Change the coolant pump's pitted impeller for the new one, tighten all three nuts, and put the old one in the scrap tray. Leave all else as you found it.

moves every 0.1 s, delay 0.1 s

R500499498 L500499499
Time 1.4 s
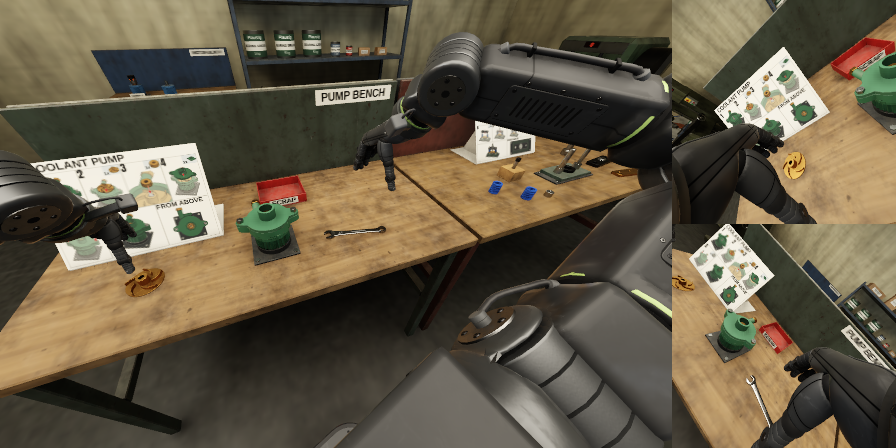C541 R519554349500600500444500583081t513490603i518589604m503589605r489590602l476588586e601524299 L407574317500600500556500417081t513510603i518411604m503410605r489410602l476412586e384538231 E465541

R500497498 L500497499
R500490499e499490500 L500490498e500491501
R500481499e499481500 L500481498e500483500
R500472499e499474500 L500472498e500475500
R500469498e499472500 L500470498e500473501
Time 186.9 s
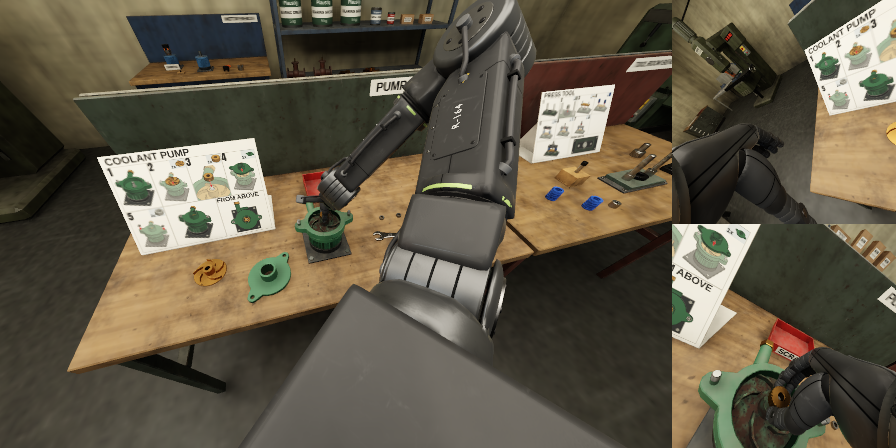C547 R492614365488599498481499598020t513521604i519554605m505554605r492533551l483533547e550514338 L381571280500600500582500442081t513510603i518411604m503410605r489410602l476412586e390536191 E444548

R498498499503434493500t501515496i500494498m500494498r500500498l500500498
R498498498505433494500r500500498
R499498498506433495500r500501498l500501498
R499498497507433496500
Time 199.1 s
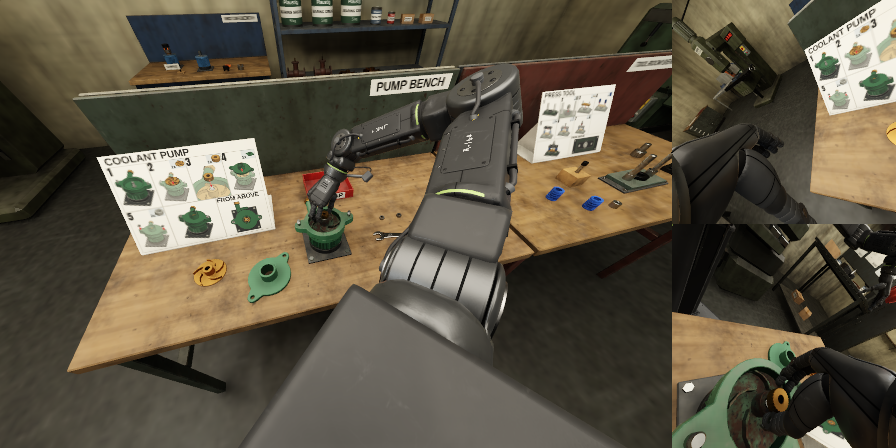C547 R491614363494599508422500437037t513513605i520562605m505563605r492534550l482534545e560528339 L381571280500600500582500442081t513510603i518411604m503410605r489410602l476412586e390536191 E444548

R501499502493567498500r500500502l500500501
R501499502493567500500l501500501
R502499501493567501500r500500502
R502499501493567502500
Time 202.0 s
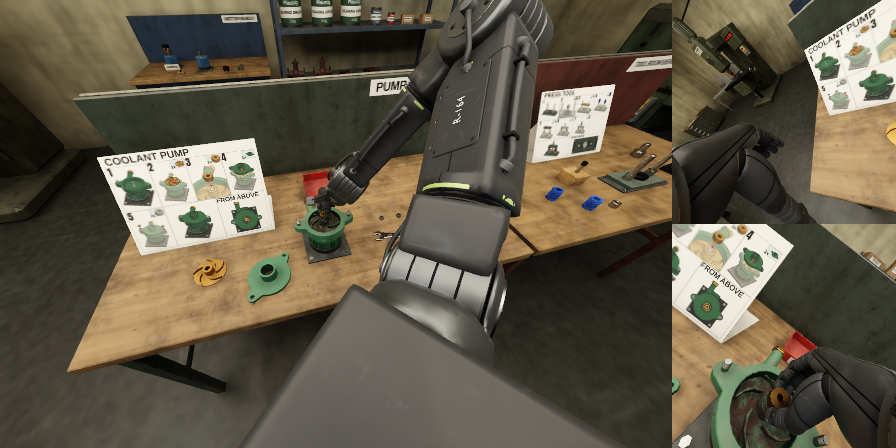C547 R492614365489599496464500593020t513521604i520553605m504552605r492534551l482533546e549510335 L381572280500600500582500442081t513510603i518411604m503410605r489410602l476412586e390536191 E444548

R498498498504439496500r500500498l500500498
R499498497505439497500l500501498
R499498497505439498500r499501499
R500498496506440499500e515528508
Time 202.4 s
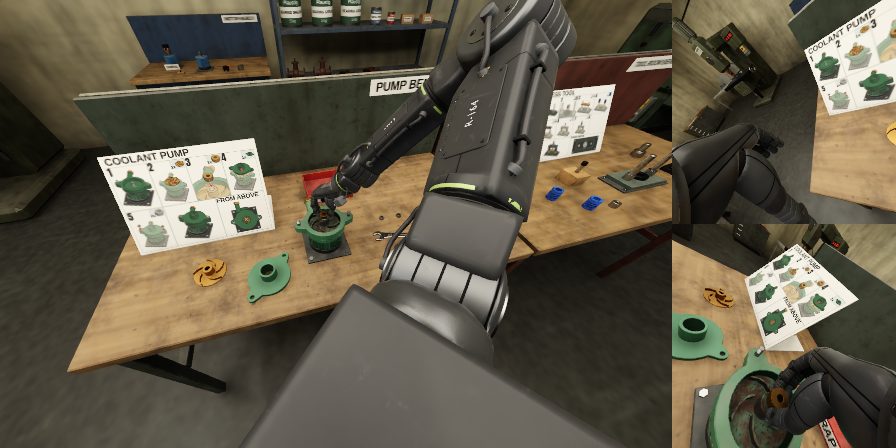C547 R491614365499600497408500538019t513521605i520553605m506552605r492534549l482534544e556514335 L381572280500600500582500442081t513510603i518411604m503410605r489410602l476412586e390536191 E444548

R500498496506440500500
R500498496506440501500r500501499l500501499
R501498497505439501500
R501498497504439502500
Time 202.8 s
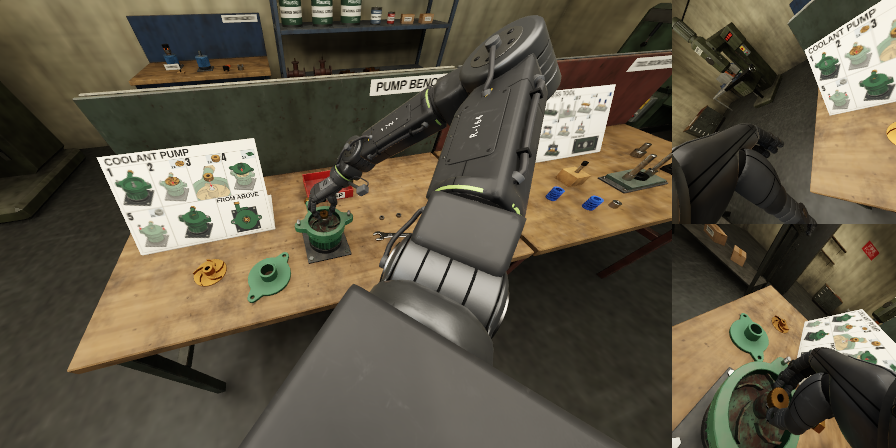C547 R491613364499600503403500477019t512521605i520553605m506553605r491534548l482534543e560522337 L381572280500600500582500442081t513510603i518411604m503410605r489410602l476412586e390536191 E444548

R501499498504440503500
R501497498503453503500
R501494498501472503500
R500490498
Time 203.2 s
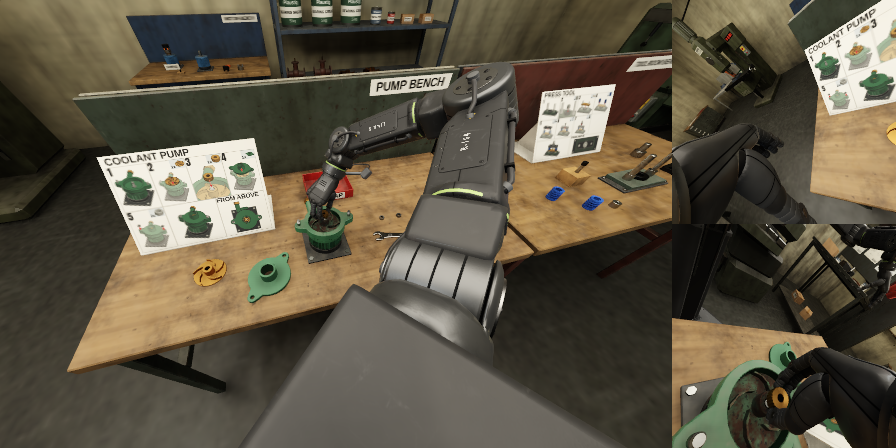C547 R492613363494600506440501420019t512521605i520553605m506553605r492535547l482535543e558534342 L381572280500600500582500442081t513510603i518411604m503410605r489410602l476412586e390536191 E444548

R500489498
R501491498500500500500t501511497i499496499m499495498r500501499
R501494498
hold
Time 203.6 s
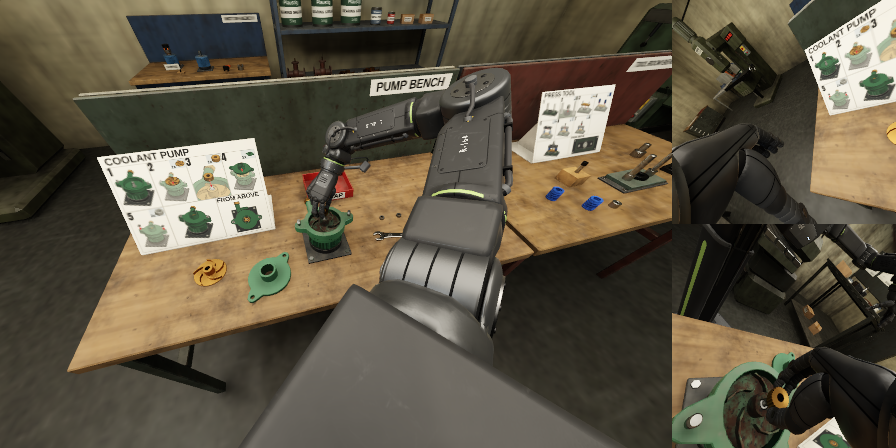C547 R492610364492600505448500414020t512521605i520553605m506553605r492535547l482535543e558534343 L381572280500600500582500442081t513510603i518411604m503410605r489410602l476412586e390536191 E444548

Rm500494498
hold
hold
R502495499500502500500
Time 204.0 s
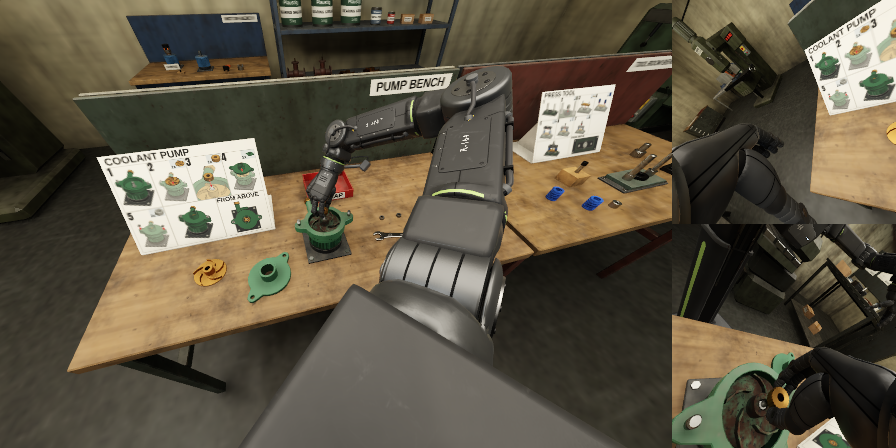C547 R492610363492600505448500415020t512521604i520554605m505553605r492536547l482535542e558534342 L381572280500600500582500442081t513510603i518411604m503410605r489410602l476412586e390536191 E444548

R504492500500506500500
R511490506500512500500
R520491512499519499500
R533494521499526499500
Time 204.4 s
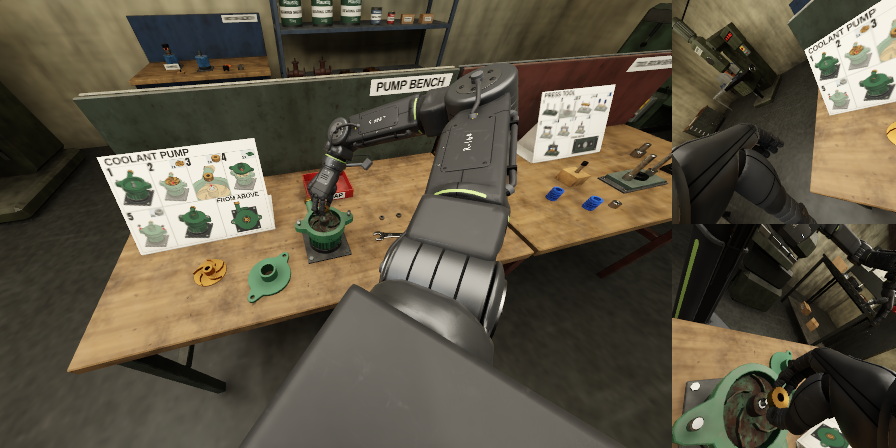C547 R493608364492600505443500418020t512521604i520554605m505553605r492536547l482535542e559533341 L381572280500600500582500442081t513510603i518411604m503410605r489410602l476412586e390536191 E444548

R543497528499532498500t501513497i499494499m500493497
R550499532498536498500t501514496i499494498m500492496
R553500534498537498500t501515496i499493498
R552502534498538499500
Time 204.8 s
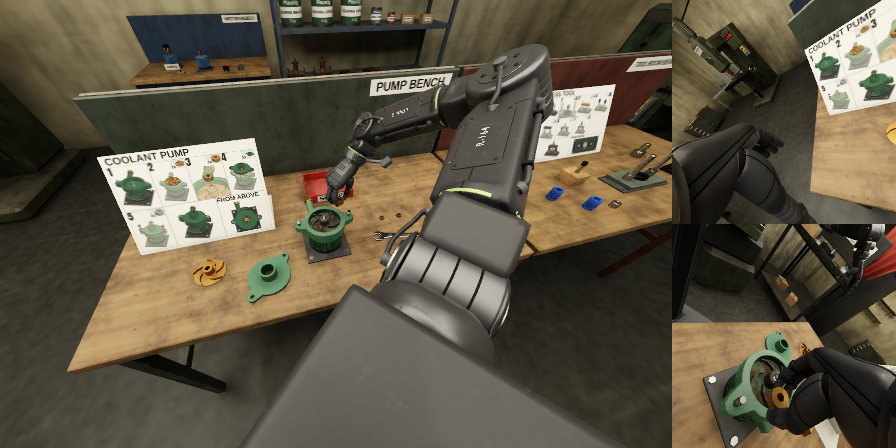C547 R505607373495600505419499442020t512521604i520554605m505553605r492536547l482535542e564526337 L381572280500600500582500442081t513510603i518411604m503410605r489410602l476412586e390536191 E444548

R547508532499539499500i499494498
R536523525499540499500
R524539518498540499500
R515554510498539499500
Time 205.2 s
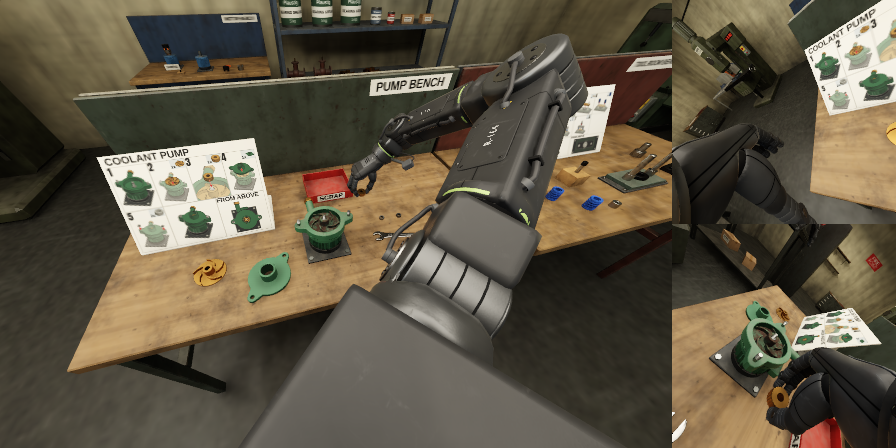C547 R521610384498600504401499484019t512521604i520553605m505553605r492536547l482535542e568524333 L381571280500600500582500442081t513510603i518411604m503410605r489410602l476412586e390536191 E444548

R509561506498538499500
R507559503498535499500
R506553502499532500500
R504542501500525500500
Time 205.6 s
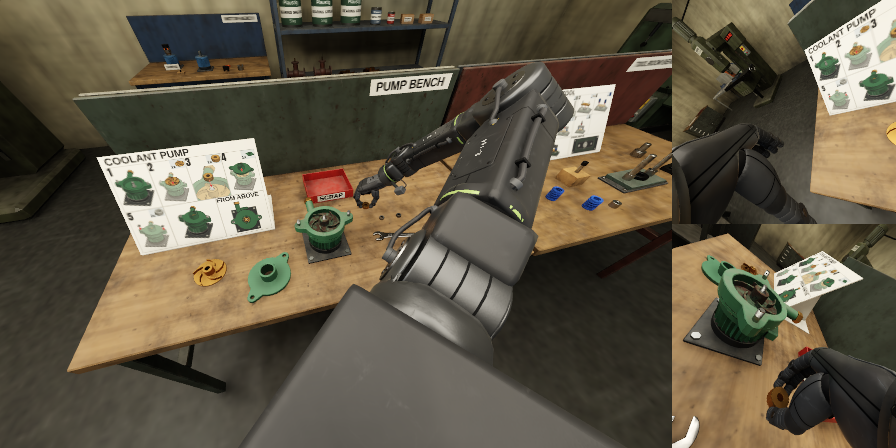C547 R526629388500600501404500528019t512521604i520553605m505553605r492536547l482535542e569533335 L381572280500600500582500442081t513510603i518411604m503410605r489410602l476412586e390536191 E444548

R502533500500518500500
R500524499500510499500
R499517499
hold
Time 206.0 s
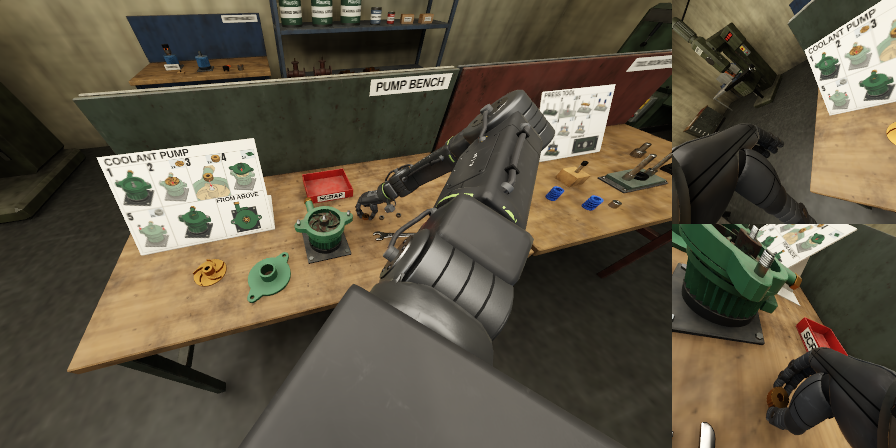C547 R527642389500600500414500551019t512521604i520553605m505553605r492536547l482535542e570541337 L381571280500600500582500442081t513510603i518411604m503410605r489410602l476412586e390536191 E444548

R500503499t501510498i499496499m500494498
hold
hold
R500500498500501500500t501508498i499497499m500496498
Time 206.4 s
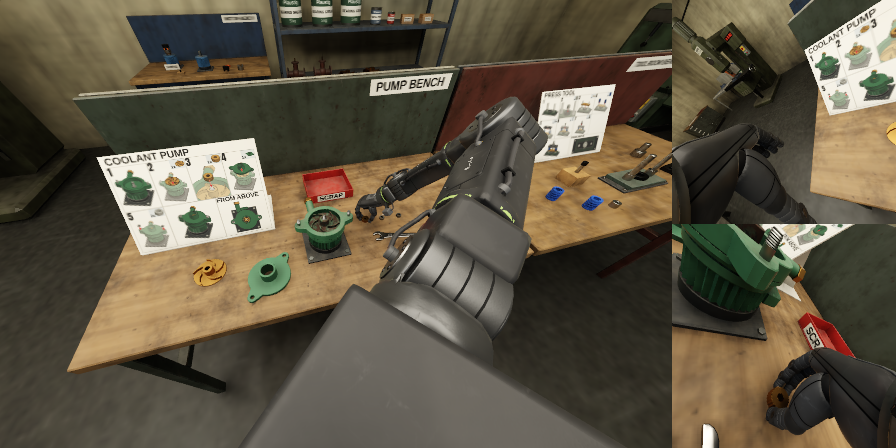C547 R527644389500600500414500552020t513521604i520554605m505553605r492536547l482535542e569543337 L381572280500600500582500442081t513510603i518411604m503410605r489410602l476412586e390536191 E444548

Rt500503500i500499500m500499500
Rt500499500i500501500m500501500
Rt500499500m500501500
Rt500498500i500502500m500502500
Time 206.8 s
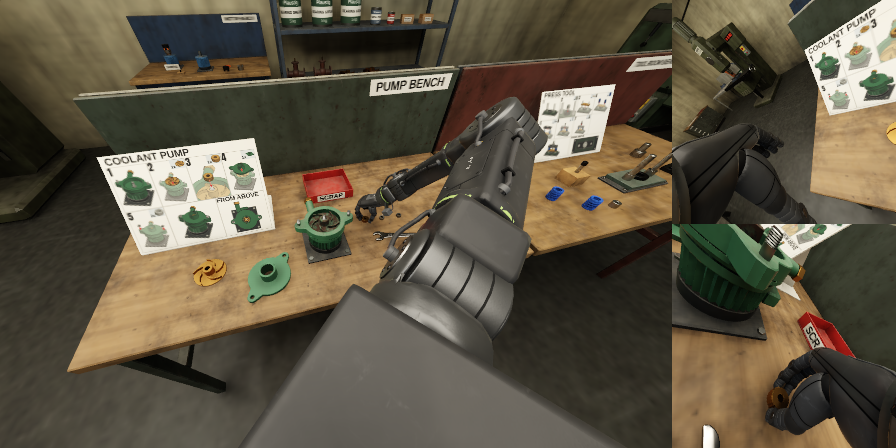C547 R527644389501600500415501552022t512519605i520554605m505554605r492536547l482535542e569543337 L381572280500600500582500442081t513510603i518411604m503410605r489410602l476412586e390536191 E444548

R501499499t500498500i500503500m500503500
Rt500495500i500507500m500508500r500499501l500499501
Rt500494500i500508500m500509500l501498502
Rt500496500r500499505l500499504
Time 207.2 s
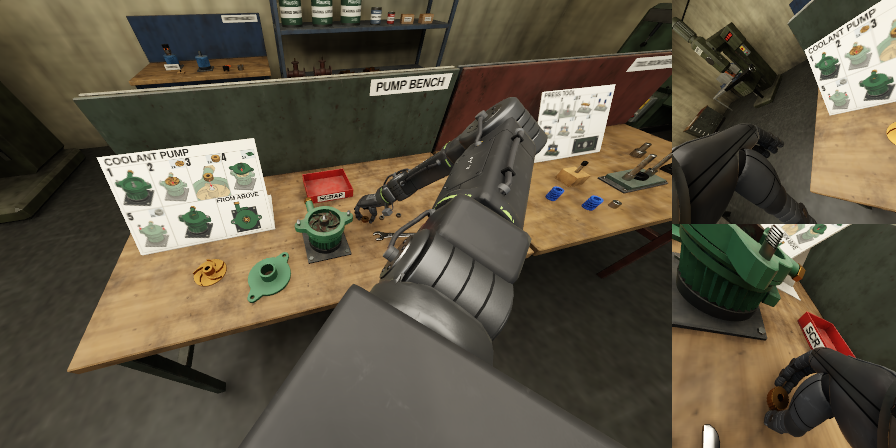C547 R527644389501600500415501552031t512516605i520559605m506559605r492535547l482535543e569543337 L381572280500600500582500442081t513510603i518411604m503410605r489410602l476412586e390536191 E444548

Rt500499500i500504500r500499504l500499503
Rl500499505
R500497498r500499504
R500491498
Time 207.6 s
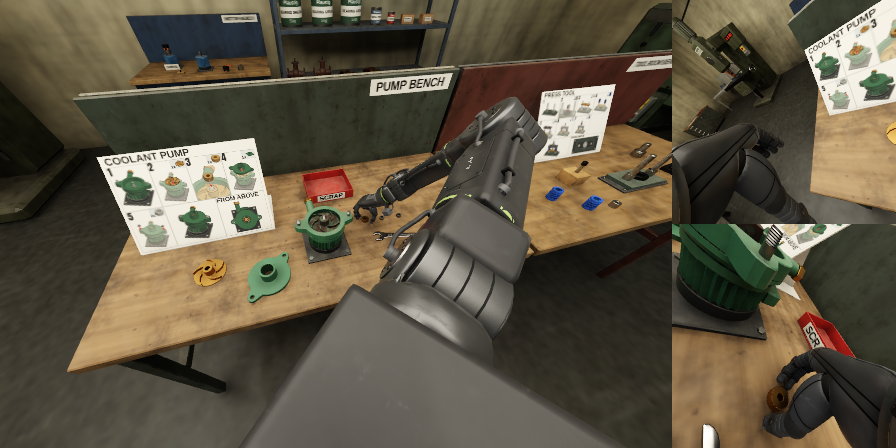C547 R527644389501600500415501552038t512514605i520565605m506564605r492534552l482532548e569543337 L381572280500600500582500442081t513510603i518411604m503410605r489410602l476412586e390536191 E444548

R500481498501502501500t500499500i499501500m500501500r500500503
R499468497501505501500l500500501
R498456496500509500500i500501500
R496445494500513500500r500500501
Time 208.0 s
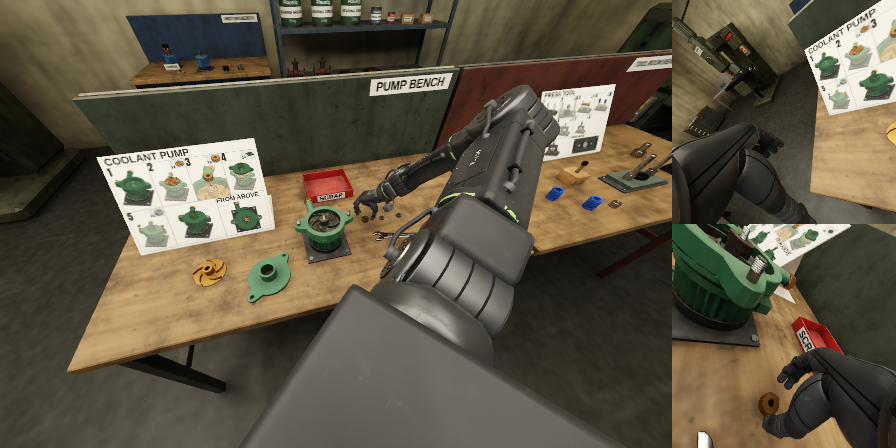C547 R527635389500600501418500557040t512513605i520565605m506565605r492534555l482532550e570535335 L381572280500600500582500442081t513510603i518411604m503410605r489410602l476412586e390536191 E444548

R493439491500516500500
R487437487500518500500
R479442481500519500500
R467454474499520500500
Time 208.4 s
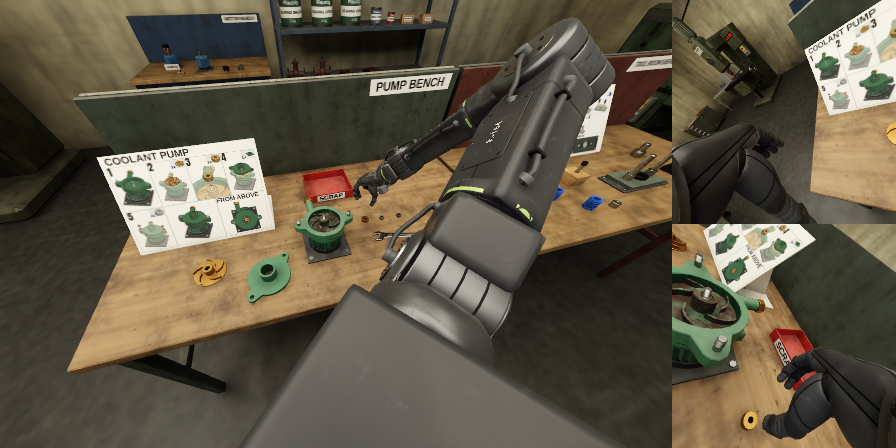C547 R523615385500600501431500572040t512513605i520566605m506565605r492534556l482532550e567515329 L381572280500600500582500442081t513510603i518411604m503410605r489410602l476412586e390536191 E444548

R456468467499520501500
R448483462499519501500e475479501
R444493459500517500500e475492509
R445498460500516500500e474502516
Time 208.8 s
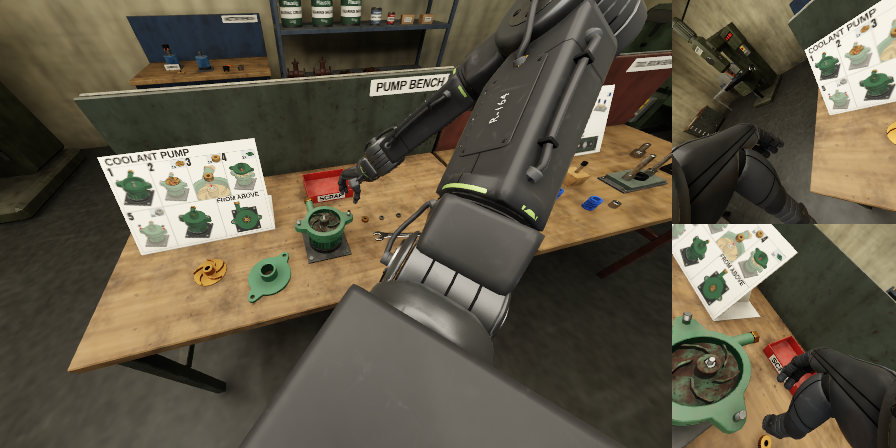C547 R509607376500600500447500585040t512513605i520566605m506565605r492534556l482532550e561507327 L381572280500600500582500442081t513510603i518411604m503410605r489410602l476412586e390536191 E444548

R452500464500515500500e477509519
R466504473500512501500
R481506483500508501500
R492505492
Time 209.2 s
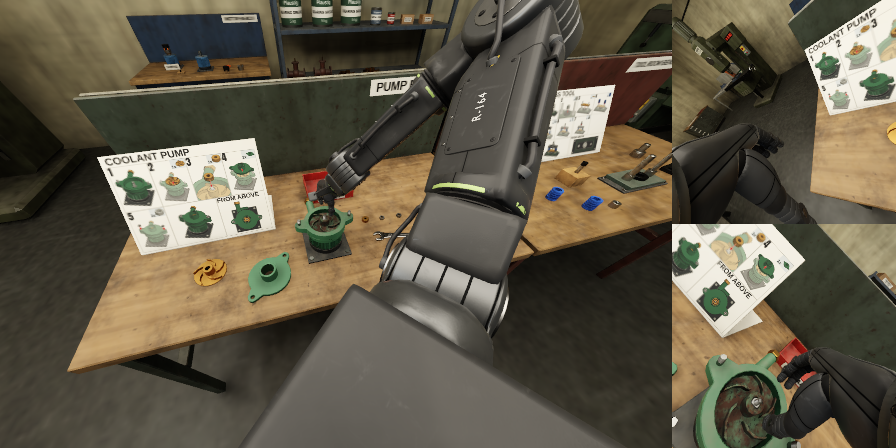C547 R494608365501600500462500592040t512513605i520566605m506565605r492534556l482532550e554508333 L381572280500600500582500442081t513510603i518411604m503410605r489410602l476412586e391536191 E444548

hold
hold
R500499499500500500500
hold
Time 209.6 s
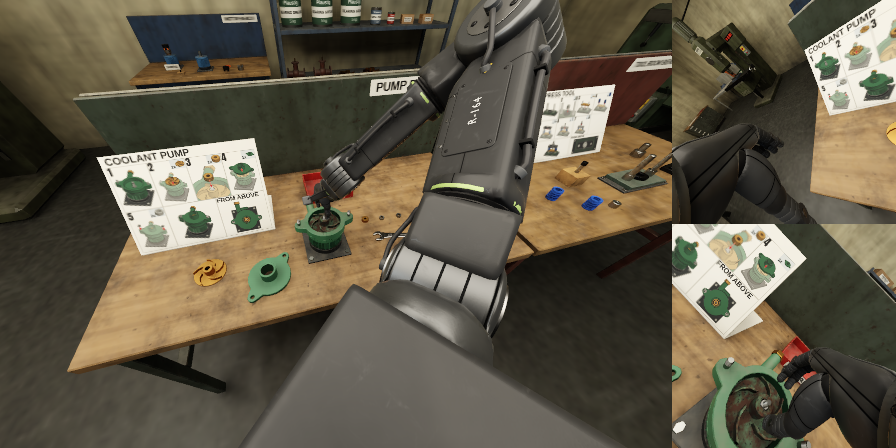C547 R492609364500600500464500593040t512513605i520566605m506565605r492534556l482532550e553511335 L381572280500600500582500442081t513510603i518411604m503410605r489410602l476412586e390536191 E444548

hold
R501505500
R501511501
R501517501
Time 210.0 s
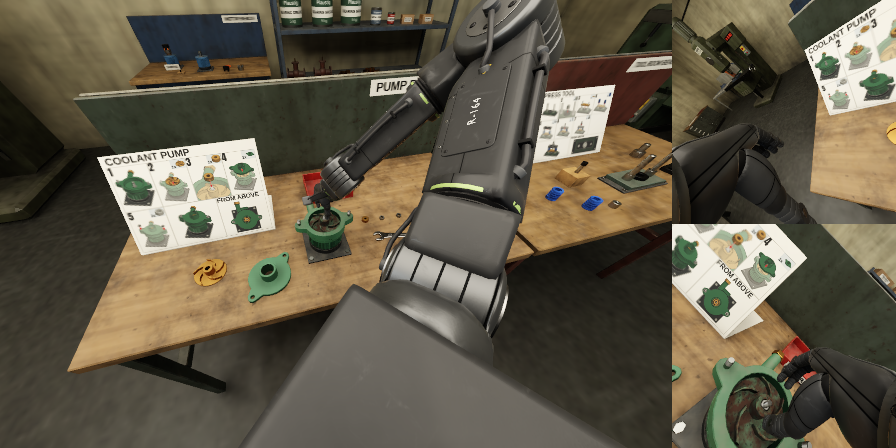C547 R492610365500600500464500593040t512513605i520566605m506565605r492534556l482532550e553511335 L381572280500600500582500442081t513510603i518411604m503410605r489410602l476412586e390536191 E444548

R500519502
R500518501
R501515499e500517508
R501509498e499510505
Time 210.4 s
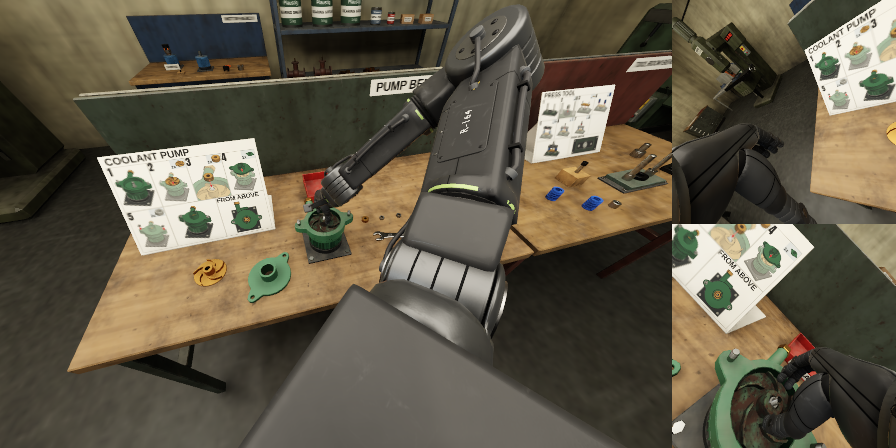C547 R492616365500600500464500593040t512513605i520566605m506565605r492534556l482532550e554518338 L381572280500600500582500442081t513510603i518411604m503410605r489410602l476412586e390536191 E444548

R501504498
hold
Rt500503500i500497500m500497500
Rt500506500i500495500m500495500
Ri500495500m500495500
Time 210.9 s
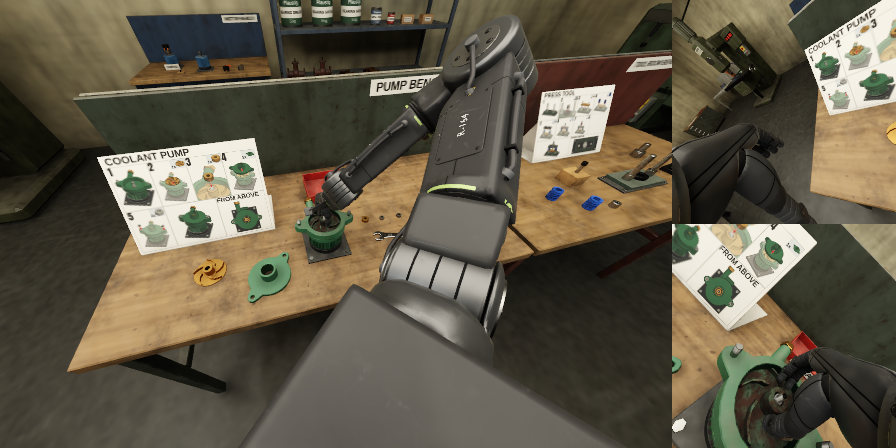C547 R492618365500600500464500593039t512513605i520565605m506565605r492534556l482532550e554521340 L381572280500600500582500442081t513510603i518411604m503410605r489410602l476412586e390536191 E444548

Rt500505500i500495500m500495500
Rt500502500i500495500m500495500
Rt500500499i500495500m500495500
Ri500495500m500495500
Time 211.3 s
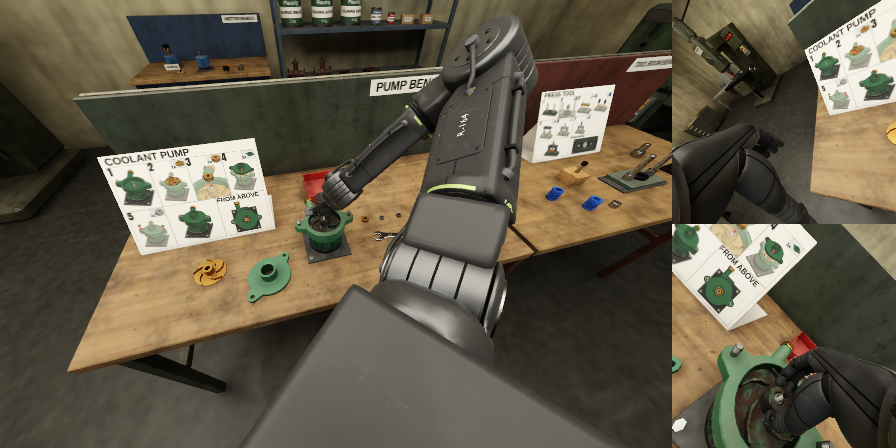C547 R492618365500600500464500593028t512518605i520559605m506558605r492534556l482532550e554521340 L381572280500600500582500442081t513510603i518411604m503410605r489410602l476412586e390536191 E444548

Ri500495500m500495500
Ri500495500m500495500
Rt500501500i500499499m500499499
Rt501510499i499497499m500497498r500500499l501501499
Rt502518497i498493498m499494497r500500497l501500498
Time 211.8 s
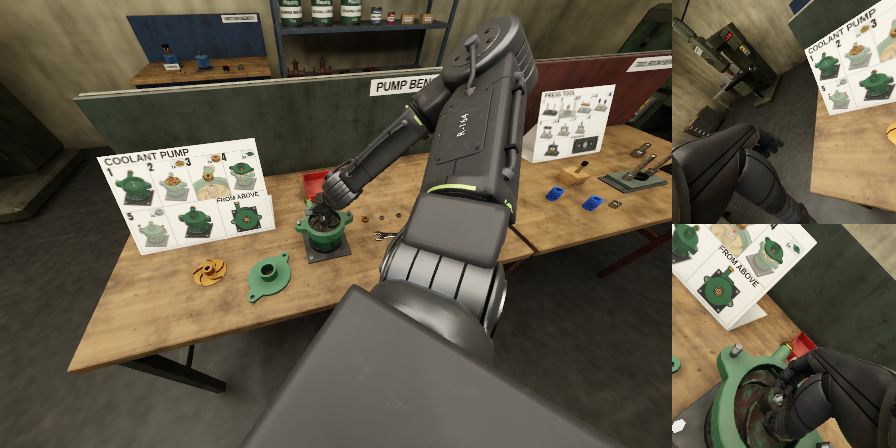C547 R492618365500600500464500593024t512517604i520554605m506553605r492534556l482532550e554521339 L381572280500600500582500442081t513510603i518411604m503410605r489410602l476412586e390536191 E444548

Rt502522494i498490497m499491496
Rt502520494l500500498
Rt502521494i498488496m500489496r500500498l501500498
Rr500500498
Rr500500498l500500498
Ri499488496r500500498l500500498
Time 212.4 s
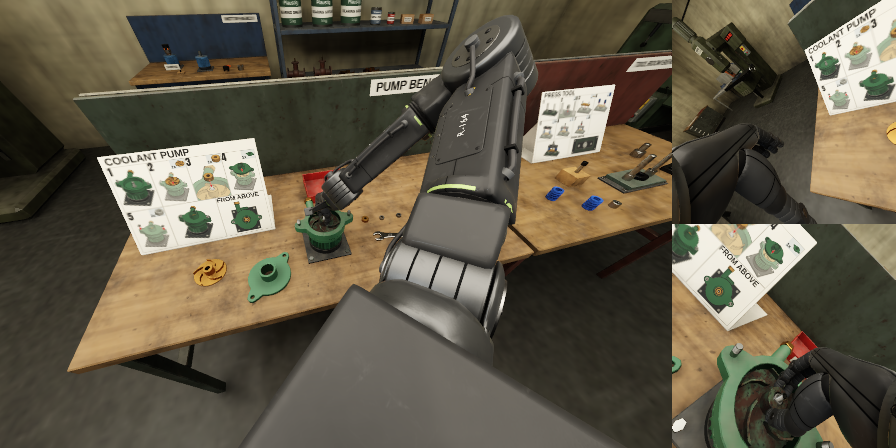C547 R492618365500600500464500593021t513519604i519553605m505552605r492533551l483533546e554521339 L381572280500600500582500442081t513510603i518411604m503410605r489410602l476412586e390536191 E444548

hold
R500497499r500500498l500501498
R500495499
R500490499
R500485498m499490496r499501499l500501499
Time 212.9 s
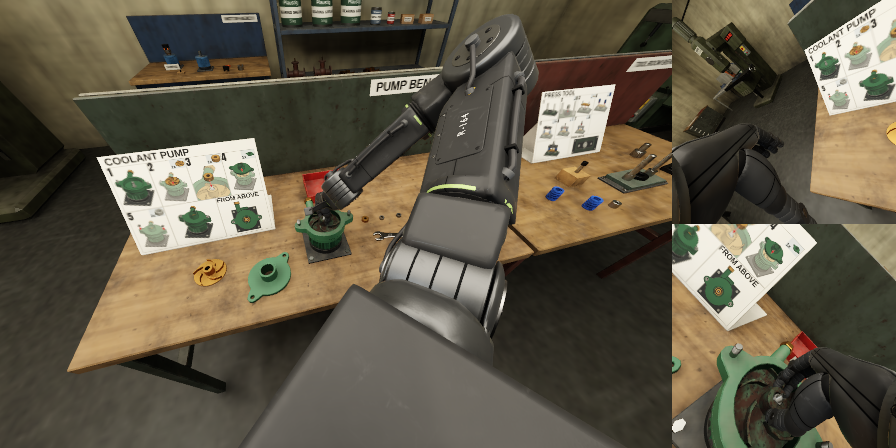C547 R492618365500600500464500593021t512519604i521553605m506552605r492533549l482534544e554520339 L381572280500600500582500442081t513510603i518411604m503410605r489410602l476412586e390536191 E444548

R500481498
R500480498
R500481498
R501482498r500501499
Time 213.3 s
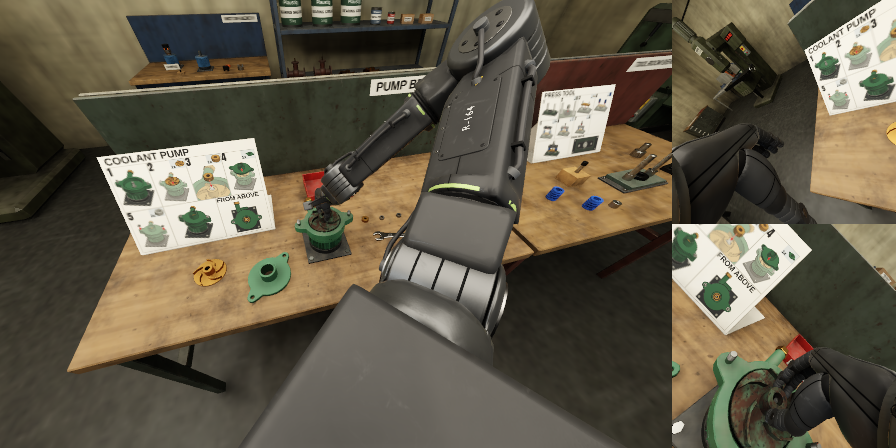C547 R492613365500600500464500593021t512519604i521553605m505552605r491534548l482534543e554515337 L381571280500600500582500442081t513510603i518411604m503410605r489410602l476412586e390536191 E444548

R501485499
R501489499
R500493499
hold
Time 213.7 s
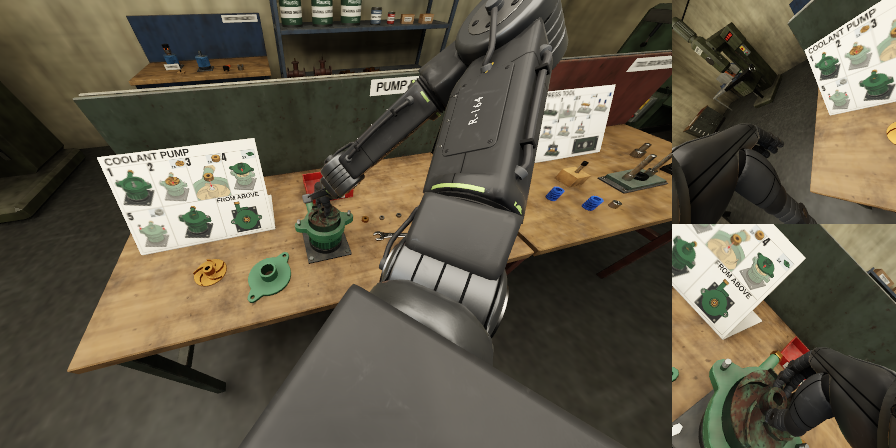C547 R492608365500600500464500593021t512519604i521553605m505552605r491535547l482535543e553511334 L381572280500600500582500442081t513510603i518411604m503410605r489410602l476412586e390536191 E444548

hold
hold
hold
Re508509502
Re520520503
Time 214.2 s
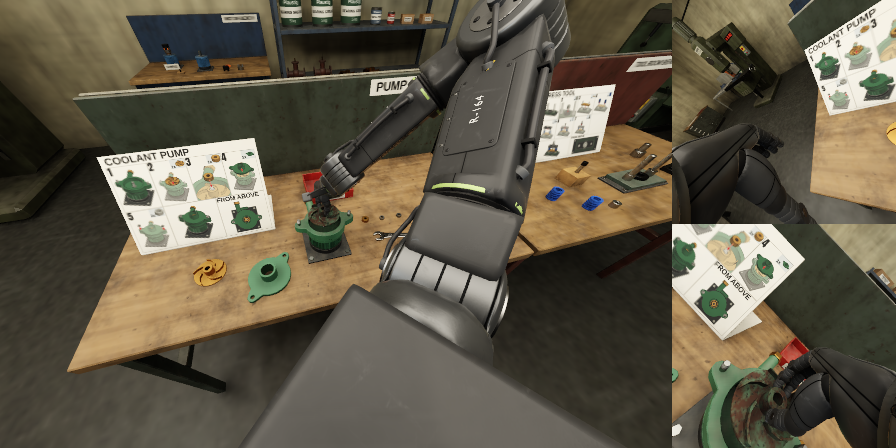C547 R492608365500600500464500593021t512519604i521553605m505552605r491535547l482535543e553510334 L381572280500600500582500442081t513510603i518411604m503410605r489410602l476412586e390536191 E444548

Re528531504
Re530537504
Re529539503
Re523539503
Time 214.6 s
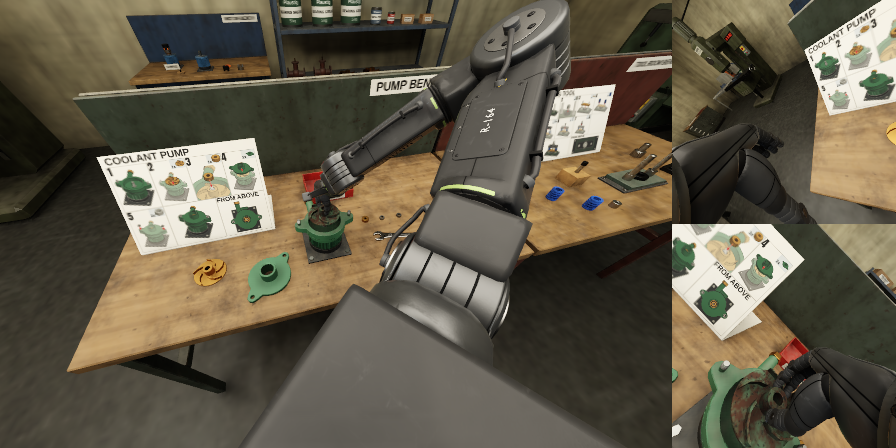C547 R492608365500600500464500593021t512519604i521553605m505552605r491535547l482535543e561518335 L381571280500600500582500442081t513510603i518411604m503410605r489410602l476412586e390535191 E444548

R500495498e516530501
R500489500e510513498
R500486511500501500500e504503498
R500487528e499502501
